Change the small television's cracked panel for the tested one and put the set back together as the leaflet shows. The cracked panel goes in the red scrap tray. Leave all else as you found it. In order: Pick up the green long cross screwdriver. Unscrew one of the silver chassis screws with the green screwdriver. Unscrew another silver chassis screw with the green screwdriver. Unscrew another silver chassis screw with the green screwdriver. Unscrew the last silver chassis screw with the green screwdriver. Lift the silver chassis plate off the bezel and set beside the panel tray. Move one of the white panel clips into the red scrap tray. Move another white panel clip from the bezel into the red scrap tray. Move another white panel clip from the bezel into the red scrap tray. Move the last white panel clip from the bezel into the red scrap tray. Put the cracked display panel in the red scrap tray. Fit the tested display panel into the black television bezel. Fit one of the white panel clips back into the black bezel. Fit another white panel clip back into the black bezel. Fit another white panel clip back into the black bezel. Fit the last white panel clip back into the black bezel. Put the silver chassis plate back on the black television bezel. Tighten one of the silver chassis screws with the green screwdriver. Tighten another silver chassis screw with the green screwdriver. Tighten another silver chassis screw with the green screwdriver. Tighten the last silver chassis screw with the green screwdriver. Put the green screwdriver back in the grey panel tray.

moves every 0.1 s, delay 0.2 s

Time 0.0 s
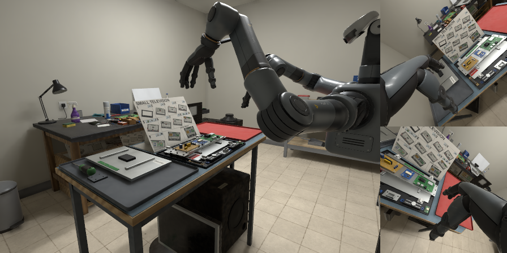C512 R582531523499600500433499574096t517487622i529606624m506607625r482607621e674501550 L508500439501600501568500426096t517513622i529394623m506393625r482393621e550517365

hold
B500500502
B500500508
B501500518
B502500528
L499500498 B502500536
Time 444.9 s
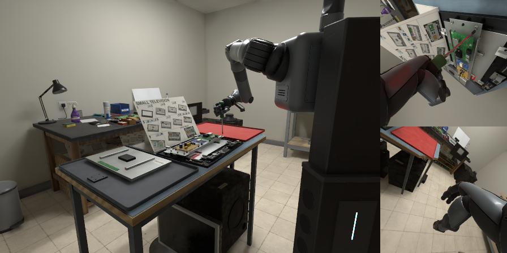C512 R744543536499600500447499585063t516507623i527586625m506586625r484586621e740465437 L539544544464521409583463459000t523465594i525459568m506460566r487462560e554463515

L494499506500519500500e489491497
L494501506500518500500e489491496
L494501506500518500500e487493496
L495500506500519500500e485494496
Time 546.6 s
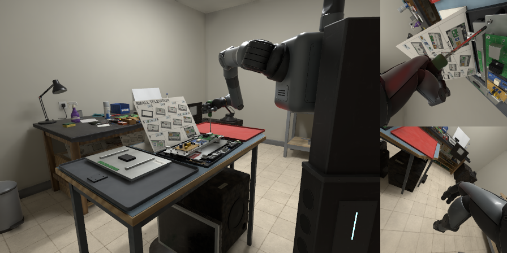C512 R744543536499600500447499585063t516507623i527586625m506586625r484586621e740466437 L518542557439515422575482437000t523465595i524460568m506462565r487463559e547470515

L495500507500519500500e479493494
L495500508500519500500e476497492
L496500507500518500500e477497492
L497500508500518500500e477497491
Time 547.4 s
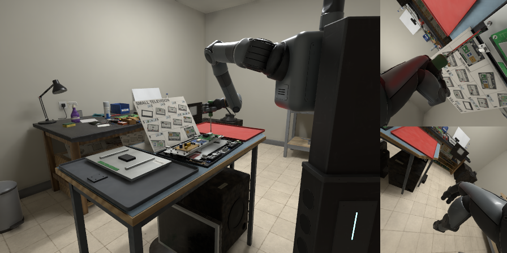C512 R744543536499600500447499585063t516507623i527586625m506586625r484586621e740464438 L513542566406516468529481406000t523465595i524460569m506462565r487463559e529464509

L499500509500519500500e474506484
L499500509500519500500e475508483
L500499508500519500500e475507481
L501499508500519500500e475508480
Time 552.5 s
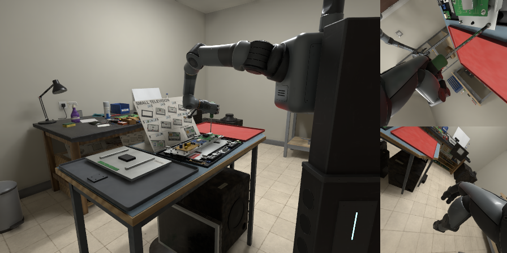C512 R744543536499600500447499585063t516507623i527586625m506586625r484586621e740466437 L541544585551515585417482553000t523465595i524460569m506462565r487463559e508470495

hold
L499501500
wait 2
L496502502500492500500
L493503504500484500500
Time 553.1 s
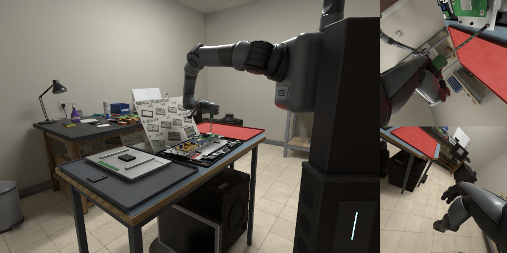C512 R744543535499600500447499585063t516507623i527586625m506586625r484586621e740466437 L541545585551516585417482553000t523465595i524460569m506462565r487463559e508470495

L491502503500481500500
L490502503500481500500
L491502503500481500500
L491501502500480500500
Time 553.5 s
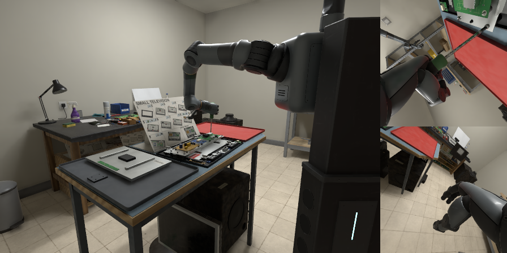C512 R744543535499600500447499585063t516507623i527586625m506586625r484586621e740466437 L538545587534516593409482536000t523465595i524460569m506462565r487463559e505468491

L491502501501480500500
L490502500501481500500
L490502500500481500500e491503488
L490501500500481500500
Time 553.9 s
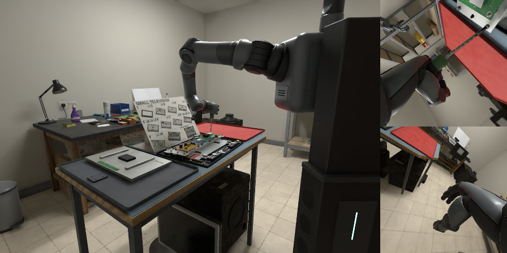C512 R744543536499600500447499585063t516507623i527586625m506586625r484586621e740466437 L533545588505516599402482508000t523465595i524460569m506462565r487463559e500466484

L490501500501481500500
L491501498501481500500
L491502497501480500500
L490502497501480500500
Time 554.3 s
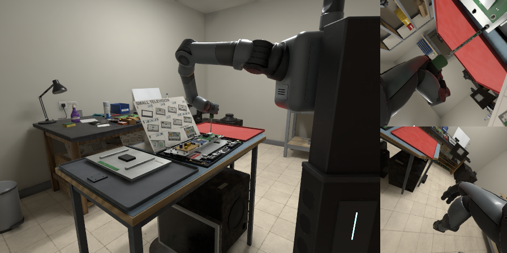C512 R744543536499600500447499585063t516507623i527586625m506586625r484586621e740464438 L528545589477516596404482480000t523465595i524460569m506462565r487463559e496469479

L490502497500481500500e500505500
L491502496500481500500e503503506
Re500500500 L492502495501480501500e504504508
L492502495501480501500e505505510
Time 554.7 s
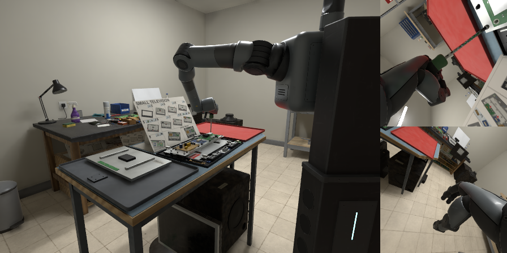C512 R744543535499600500447499585063t516507623i527586625m506586625r484586621e740465437 L523545587451516586413482454000t523465595i524460569m506462565r487463559e495472477

L492502493500480500500e506505510
L492502493500480500500
L493502493500480501500
L494501493500480501500
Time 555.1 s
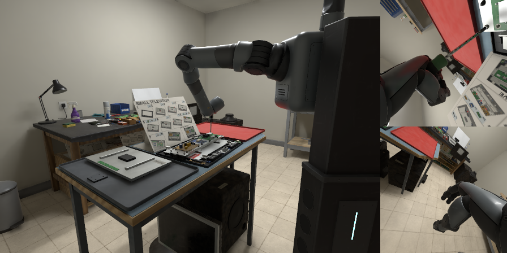C512 R744543535499600500447499585063t516507623i527586625m506586625r484586621e740465437 L518545584429516568430482431000t523465595i524460569m506462565r487463559e496474480

L495501492500480501500
L495501491500480501500
L496501490500480501500
L496500491500480501500
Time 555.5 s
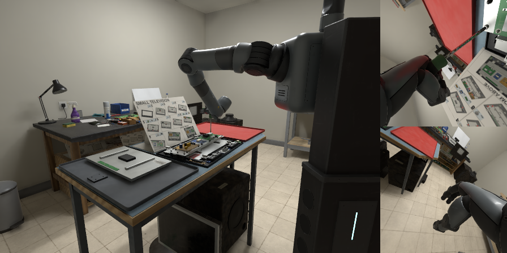C512 R744543536499600500447499585063t516507623i527586625m506586625r484586621e740466437 L515545580412517545453482414000t523465595i524460569m506462565r487463559e500476485

L497500491500480501500e514506516
L498499491500480501500
L498500491499480501500
L498500490499480500500
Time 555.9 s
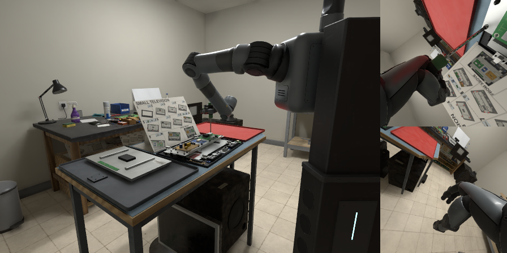C512 R744543536499600500447499585063t516507623i527586625m506586625r484586621e740466437 L513545575403516517480482404000t523465595i524460569m506462565r487463559e504480492

L499499490500481500500
L500499490500481501500
L501499491499481501500
L502500491499481500500
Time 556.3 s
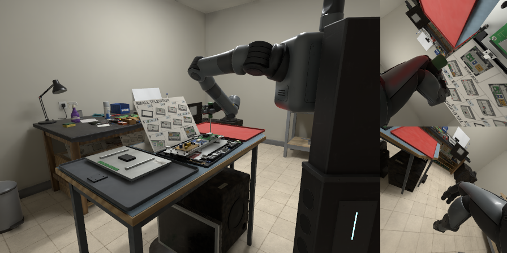C512 R744543536499600500447499585063t516507623i527586625m506586625r484586621e740466437 L512545570402516488509482402000t523465595i524460569m506462565r487463559e510484497

L502500491500481500500e516508511
L502500491500481500500e516507510
L504500492499482500500e519499513
L504500492499482500500e525484518
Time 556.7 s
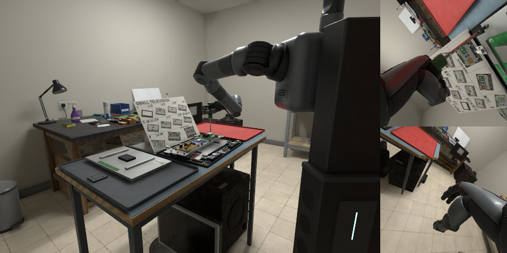C512 R744543536499600500447499585063t516507623i527586625m506586625r484586621e740465437 L513545565410516460537483409000t523465595i524460569m506462565r487463559e516488502

L505501491499481500500e529479519
L505501492499481500500e530483516
L505501492499481500500e529489513
L505501492499481500500e529493511
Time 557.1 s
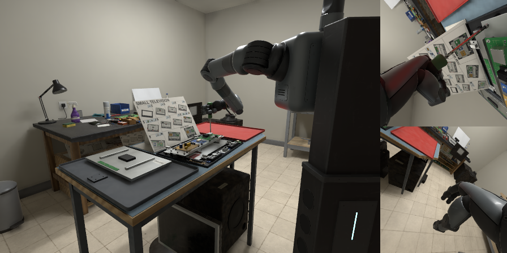C512 R744543536499600500447499585063t516507623i527586625m506586625r484586621e740465437 L516545560425516436562482423000t523465595i524460569m506462565r487463559e527484508

L506501493499481499500e529497510
L507501494499481500500e532503509
L508501495499481500500e534508507
L508502496499483500500e534511505
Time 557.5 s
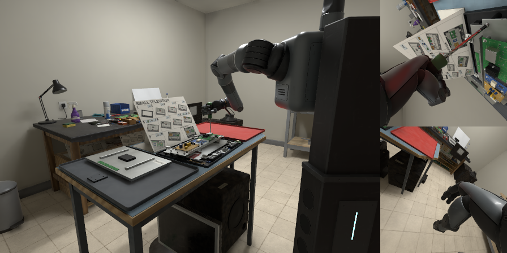C512 R744543536499600500447499585063t516507623i527586625m506586625r484586621e740465437 L519545556447516417581482444000t523465595i524460569m506462565r487463559e539480514

L505502498499490500500e522509501
L502502499499497499500
hold
hold
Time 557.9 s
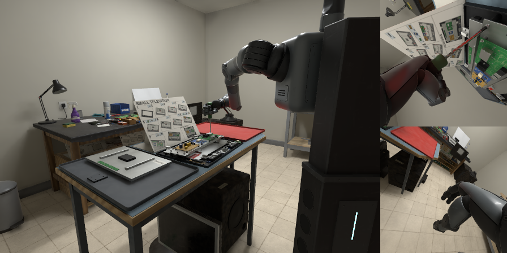C512 R744543535499600500447499585063t516507623i527586625m506586625r484586621e740466437 L523545554468517407592483465000t523465595i524460569m506462565r487463559e552483516

L499497500499502500500
L498493501499505500500
L495492503499511500500
L493494504500517500500
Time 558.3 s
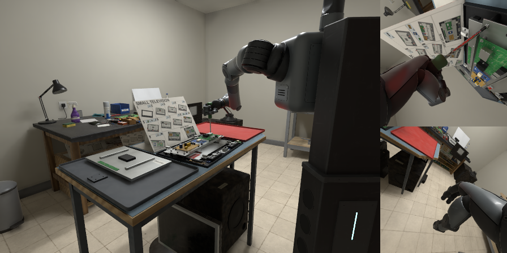C512 R744543535499600500447499585063t516507623i527586625m506586625r484586621e740465437 L523545554467516407592482465000t523465595i524460569m506462565r487463559e552483516

L493496504500519500500
L493498505500519500500
L493500506500519500500
L494500507500519500500e487484496
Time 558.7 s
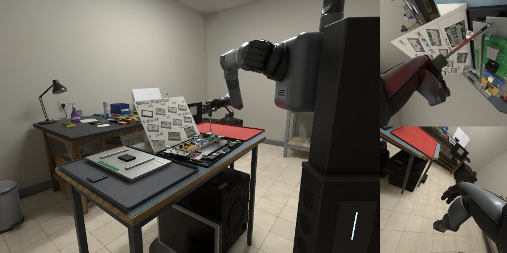C512 R744543536499600500447499585063t516507623i527586625m506586625r484586621e740465437 L520542557448516416582482445000t523465595i524460569m506462565r487463559e548473515

L495500506500518500500e483487494
L495500506500518499500e479491493
L496500507500519499500e475495492
L497499508500519500500e473498491
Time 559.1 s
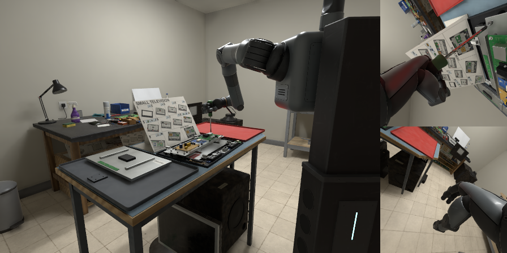C512 R744543536499600500447499585063t516507623i527586625m506586625r484586621e740465438 L516542560426515434563482425000t523465595i524460569m506462565r487463559e543466514

L496500509500519500500e473501490
L496501509500519500500e473502489
L497500508500519500500e473503487
L498500508501519500500e473504486
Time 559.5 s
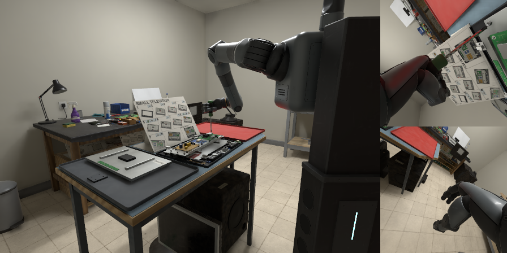C512 R744543536499600500447499585063t516507623i527586625m506586625r484586621e740465438 L514542565410515458539482410000t523465595i524460569m506462565r487463559e532465510

L499500508500519500500e473507485
L499501508500518500500e474507484
L499502507500518500500e474508483
Re500498501 L500501508500519500500e474507481
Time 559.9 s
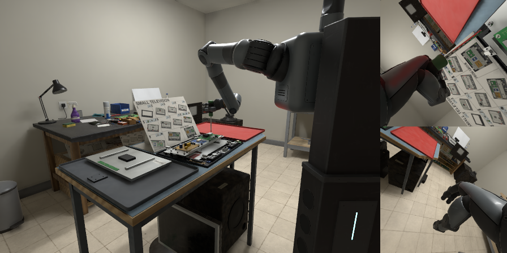C512 R744543536499600500447499585063t516507623i527586625m506586625r484586621e740465437 L513542570402516486511482402000t523465595i524460569m506462565r487463559e520466504

L500500508500519500500e476507480
L501500507500519500500e477507479
L503499508500519500500e482502482
L502501509500519500500
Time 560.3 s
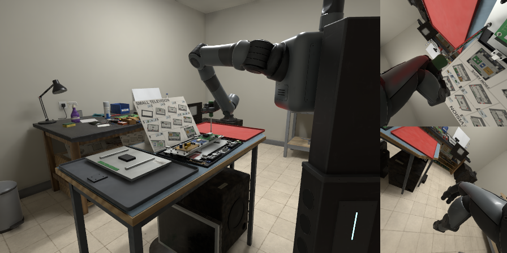C512 R744543536499600500447499585063t516507623i527586625m506586625r484586621e740465437 L513543574402516513484482403000t523465595i524460569m506462565r487463559e510470496

L503501509500519500500e485502482
L504501508500519500500
L504500507500520500500
L504499506500520499500
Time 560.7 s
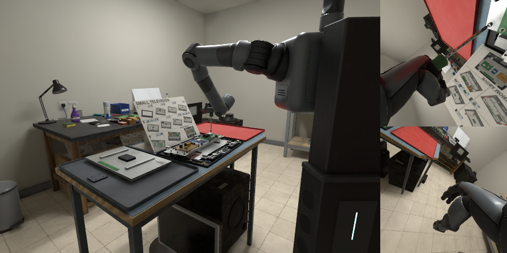C512 R744543536499600500447499585063t516507623i527586625m506586625r484586621e740466437 L515542579410516540457482412000t523465595i524460569m506462565r487463559e503471489

L504500506500519499500
L505500507500519500500
L506500507500519500500
L505500506500519500500
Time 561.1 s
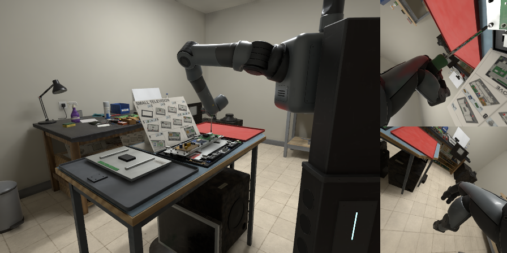C512 R744543536499600500447499585063t516507623i527586625m506586625r484586621e740466437 L518542583426516565433482428000t523465595i524460569m506462565r487463559e498470482

L505500504499519500500e496496493
L506500504499519499500e498495495
L507500503499519499500e499496497
L507500502499519500500e500496499
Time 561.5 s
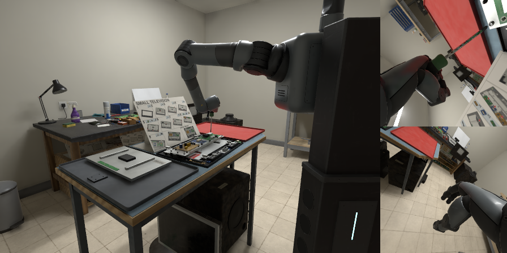C512 R744543536499600500447499585063t516507623i527586625m506586625r484586621e740465438 L523542586447515583416482450000t523465595i524460569m506462565r487463559e496469478

L507499503500519500500e503493504
L507501503499519500500e506492509
L508500502499519500500e509491512
L508500501499519500500e510492513
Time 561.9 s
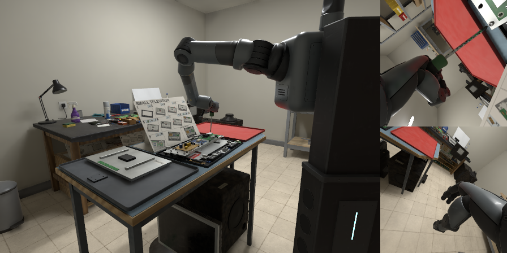C512 R744543536499600500447499585063t516507623i527586625m506586625r484586621e740465438 L527542588473515595405482476000t523465595i524460569m506462565r487463559e496467478

L509500500499519500500e508498511
L509500500499519500500e507501512
L509500499499519500500
L509501498499519500500
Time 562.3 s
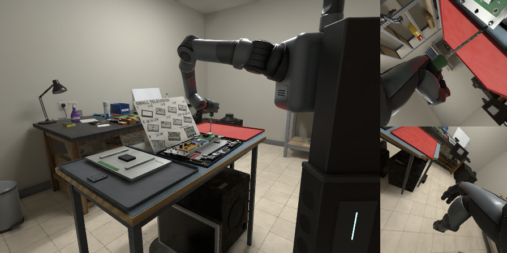C512 R744543536499600500447499585063t516507623i527586625m506586625r484586621e740466437 L532542588501515599402482504000t523465595i524460569m506462565r487463559e499464483

L508502496500518500500
L508501496500518500500
L508500495500519500500
L508500495500518500500
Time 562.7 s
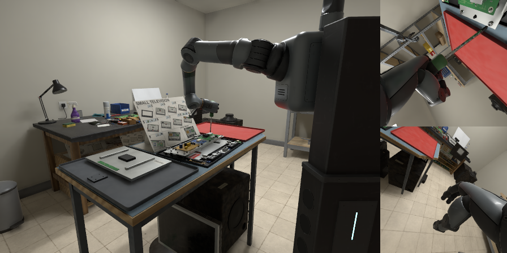C512 R744543536499600500447499585063t516507623i527586625m506586625r484586621e740465438 L537542587529516594407482532000t523465595i524460569m506462565r487463559e503465489

L505500497500511500500
hold
hold
hold
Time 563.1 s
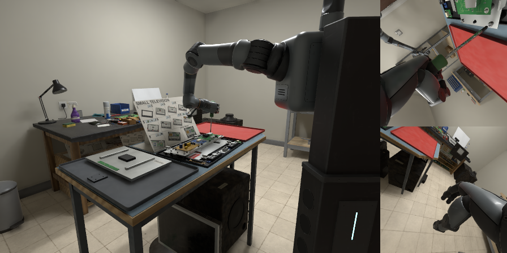C512 R744543536499600500447499585063t516507623i527586625m506586625r484586621e740465438 L541543585551516585417482553000t523465595i524460569m506462565r487463559e508469494

hold
L499501500
L499502501499499499500
L499502501
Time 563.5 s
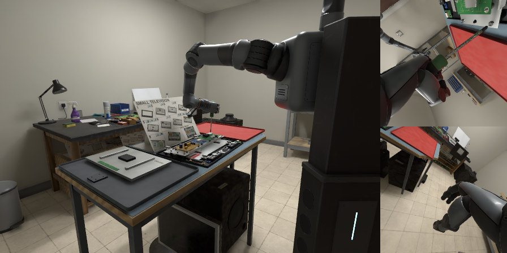C512 R744543536499600500447499585063t516507623i527586625m506586625r484586621e740465438 L541542585551516585417482553000t523465595i524460569m506462565r487463559e508469494

L499503500
L499503500
L500502500
L500501500
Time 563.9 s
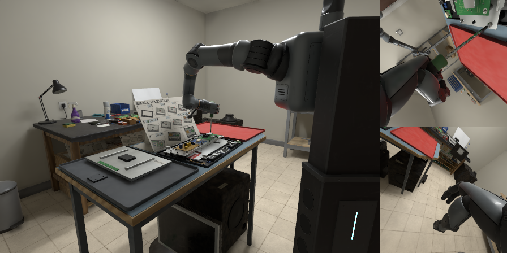C512 R744543536499600500447499585063t516507623i527586625m506586625r484586621e740465438 L541544585551516585417483553000t523465595i524460569m506462565r487463559e508470495

hold
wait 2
L501500499
L501501499
L500501500500499500500
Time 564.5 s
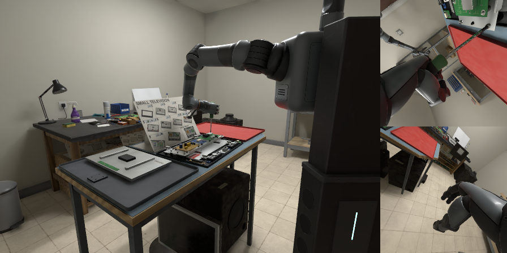C512 R744543536499600500447499585063t516507623i527586625m506586625r484586621e740465438 L540544585550516585417483553000t523465595i524460569m506462565r487463559e508471495

L497502503500492500500
L494502505500485500500
L492502504500482500500
L491502504501481500500
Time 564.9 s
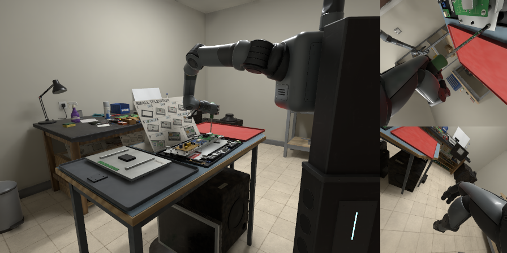C512 R744543536499600500447499585063t516507623i527586625m506586625r484586621e740465438 L540545586546516587414483548000t523465595i524460569m506462565r487463559e507470494

L491502504501481500500
L490502503500480500500
L490502501500480500500
L490502500501481500500
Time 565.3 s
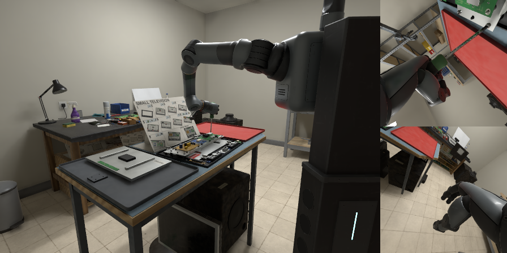C512 R744543535499600500447499585063t516507623i527586625m506586625r484586621e740465438 L536545588520516597404483523000t523465595i524460569m506462565r487463559e502467488

L490502500501481500500
L490502500501481500500
L490502499501481500500
L490502498501481500500
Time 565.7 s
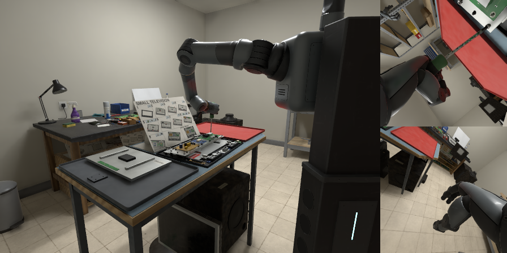C512 R744543535499600500447499585063t516507623i527586625m506586625r484586621e740465438 L530545589491516598402483494000t523465595i524460569m506462565r487463559e498468481

L490501498501481500500
L490501497501481500500e498508497
L490500496501480500500e500505501
L491500496501480500500e502504504
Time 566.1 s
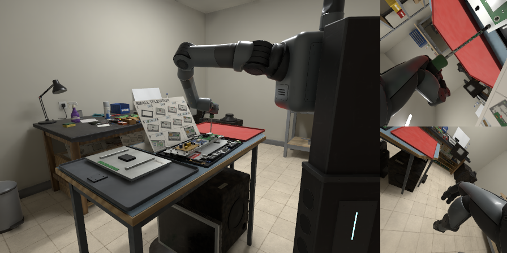C512 R744543536499600500447499585063t516507623i527586625m506586625r484586621e740465438 L525545588464516592407483467000t523465595i524460569m506462565r487463559e494472476

L491500495501480500500
L492500494501480501500
L493500493500480501500
L493501494500481500500
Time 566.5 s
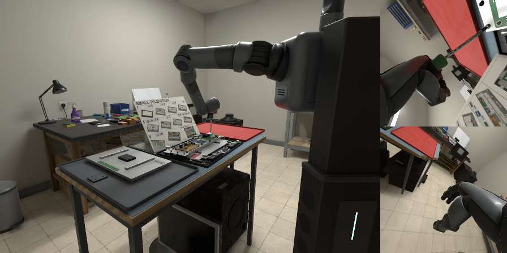C512 R744543536499600500447499585063t516507623i527586625m506586625r484586621e740465438 L520545586439516578421484441000t523465595i524460569m506462565r487463559e495474478

L496501496500488500500
hold
hold
hold
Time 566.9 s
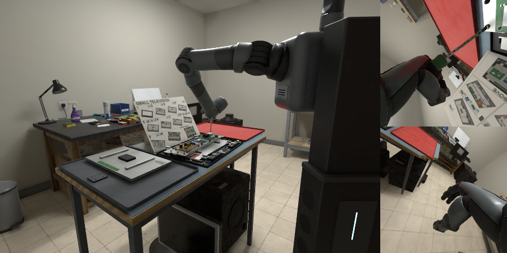C512 R744543536499600500447499585063t516507623i527586625m506586625r484586621e740465438 L517545583422516561437483424000t523465595i524460569m506462565r487463559e497476481

L497500497500491500500
L494500495500483500500
L494501493500481501500e510506515
L496501492500481501500e511506516
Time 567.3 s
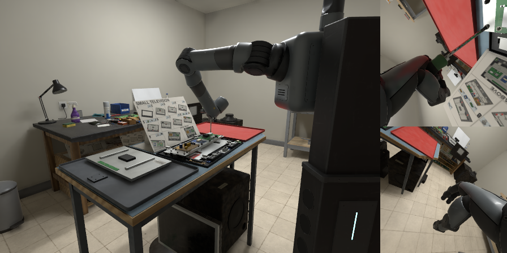C512 R744543535499600500447499585063t516507623i527586625m506586625r484586621e740465438 L516545582419516556441484421000t523465595i524460569m506462565r487463559e497477482

L496501492500480501500e512508516
L495501492500480500500
L496500491500480500500
L497500491500480501500
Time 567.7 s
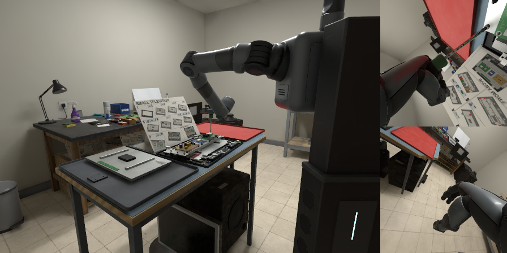C512 R744543535499600500447499585063t516507623i527586625m506586625r484586621e740465437 L514545578406516531466483407000t523465595i524460569m506462565r487463559e501479488

L498500491500480501500
L499499491500480501500
L500499491500480501500
L500499491500480500500e515507512
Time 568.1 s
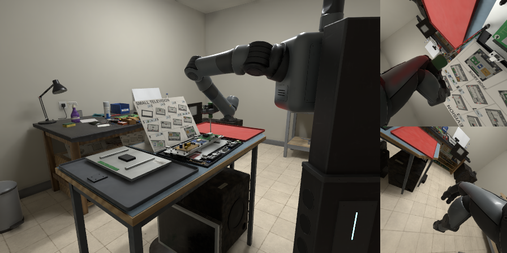C512 R744543536499600500447499585063t516507623i527586625m506586625r484586621e740465437 L512545573401516503494484402000t523465595i524460569m506462565r487463559e506484494

L500499491499481500500
L501498491500481501500
L502499490500481500500
L503500490500481500500e516506511
